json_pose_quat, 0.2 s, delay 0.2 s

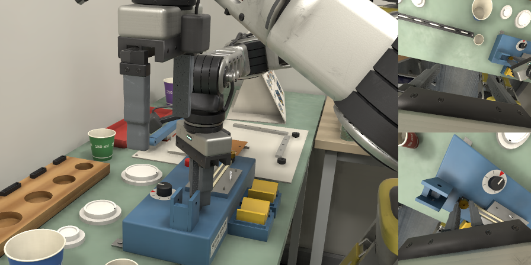R 331 149 906, 0 1 -100, 71 -71 0, 21. L 302 394 1112, 0 0 -100, 0 -100 0, 110. Base. Camera 122 837 1261, 28 -90 -32, -95 -31 4
{"right": {"position": [0.331, 0.149, 0.906], "rotation": [0.002, -0.924, -0.383, -0.002], "gripper": 0.021}, "left": {"position": [0.302, 0.394, 1.112], "rotation": [0.001, 1.000, 0.001, 0.000], "gripper": 0.110}, "base": [0.000, 0.000, 0.000]}

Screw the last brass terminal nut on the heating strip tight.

{"right": {"position": [0.331, 0.148, 0.906], "rotation": [0.005, -0.924, -0.382, 0.002], "gripper": 0.036}, "left": {"position": [0.303, 0.393, 1.112]}}
